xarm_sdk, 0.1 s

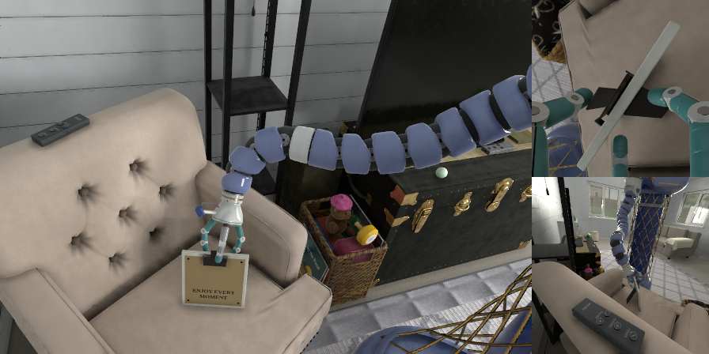R 739 129 331, -10 56 -82, 40 -73 -55, 68, tips 0 -42 147, 37 21 147, -36 21 147. Camera 384 729 1202, 29 -71 -64, -89 -44 9
arm.set_servo_cartesian([739.5, 128.8, 330.6, -146.0, -8.6, 22.6])
arm.set_gripper_position(406)
arm.move_thumb(0.0, -41.7, 146.8)
arm.move_index(36.6, 20.9, 147.0)
arm.move_middle(-36.2, 21.0, 146.8)

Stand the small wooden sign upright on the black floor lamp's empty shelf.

arm.set_servo_cartesian([731.3, 128.0, 327.0, -147.9, -13.2, 20.4])
arm.set_gripper_position(405)
arm.move_thumb(0.0, -42.7, 146.8)
arm.move_index(36.7, 20.9, 147.1)
arm.move_middle(-36.2, 21.4, 146.8)
